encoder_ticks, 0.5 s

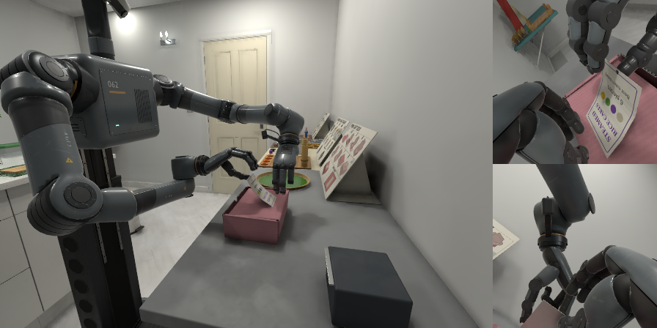R joints 28 28 -79 105 -66 -84 99, 493 30 166, 86 -1 -50, 50 0 86, 28, tips 17 24 124, 25 68 124, 6 68 125, -14 68 121. L joints 58 43 -57 87 97 -64 -48, 586 41 112, 0 0 -100, 5 100 0, 15, tips 17 -32 122, 25 -63 124, 6 -64 123, -13 -40 65. Torso joints 739. Base. Camera 637 -622 362, -23 94 -25, 97 23 -2
2367,2371,1149,3240,1300,1093,3176,28,17,24,124,25,68,124,6,68,125,-14,68,121,2708,2535,1399,3040,3154,1317,1503,15,17,-32,122,25,-63,124,6,-64,123,-13,-40,65,739,0,0,2048

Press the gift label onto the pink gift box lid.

2379,2371,1168,3224,1317,1115,3181,27,16,24,124,25,68,124,6,68,124,-15,68,121,2721,2536,1415,3013,3175,1289,1474,23,17,-27,123,25,-67,125,6,-67,124,-13,-40,67,739,0,0,2048
